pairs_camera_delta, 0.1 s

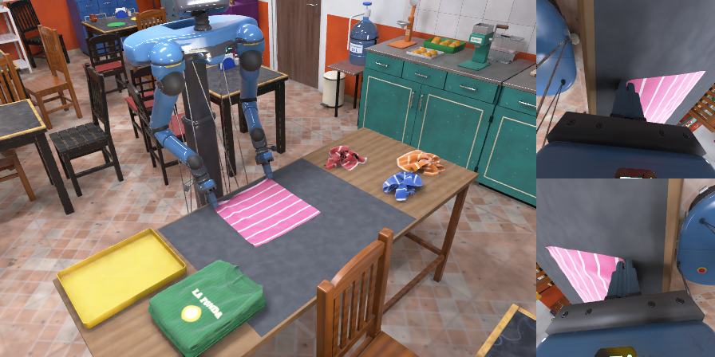R -250 126 1905, 40 90 17, -54 8 84, 2. L 7 -11 2094, 27 96 9, 53 -8 -84, 2. Base. Camera 1981, -3 -83 -56

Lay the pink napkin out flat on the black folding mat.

R: position x=-1 y=+1 z=-1 rotation rx=+0.3 ry=-0.1 rz=+1.3 grip=+7 | L: position x=+0 y=+0 z=+0 rotation rx=+0.8 ry=-0.2 rz=+0.1 grip=+7 | base forward=+0 left=+0 turn_left=+0.0
